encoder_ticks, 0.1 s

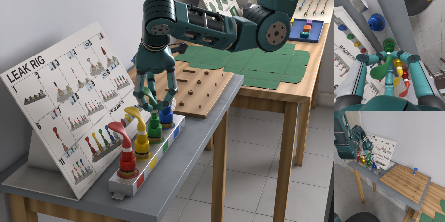R joints -30 12 98 -43 -112 -96, 419 113 113, 0 0 -100, -33 94 0, 11, tips 0 -14 151, 10 6 152, -14 8 152. Torso joints 842. Base. Camera 262 1167 605, 11 -90 -43, -99 -12 0
1712,2186,3162,1561,776,959,11,0,-14,151,10,6,152,-14,8,152,842,0,0,2048

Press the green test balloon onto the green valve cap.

1711,2187,3157,1562,779,961,14,-2,10,135,-14,-6,135,15,-15,126,842,0,0,2048
